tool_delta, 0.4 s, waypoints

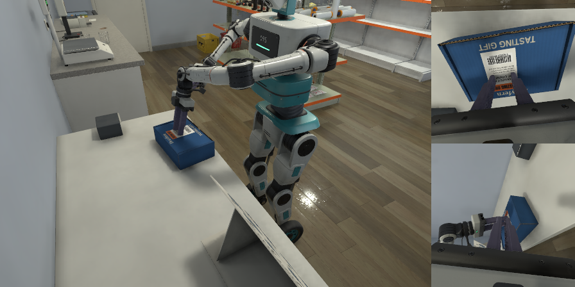R -156 564 1253, -44 26 -86, 13 96 23, 8. L -181 645 1017, -21 97 -14, 54 0 -84, 39. Base. Camera 1522, -1 58 81, 100 1 0

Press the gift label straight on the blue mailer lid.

R501501501500500500540 L500499500500500500501 B500500500
